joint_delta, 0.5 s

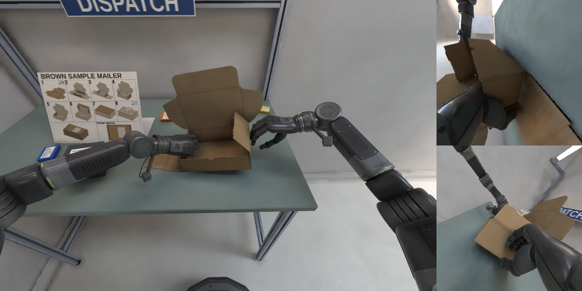R joints 56 39 -41 74 120 -74 -69, 524 -149 92, 3 53 -85, 6 85 53, 22, tips 15 27 124, 21 66 125, 4 63 124, -13 67 122, -28 69 109. L joints 70 45 -83 94 89 -24 -78, 574 100 20, 74 -14 -66, 17 98 -2, 0, tips 16 -33 123, 21 -46 124, 5 -45 122, -12 -45 120, -28 -49 109. Torso joints 293. Base. Head -1 42. Camera 91 -3 508, 72 -1 -70, -1 -100 0

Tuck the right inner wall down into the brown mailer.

R519480461504476527519506t500500500i500500500m500512504r500500500l500500500 L484497497494498518484501t502477491i498513494m500502499r500500500l500500500 T499 B500500500 E500500
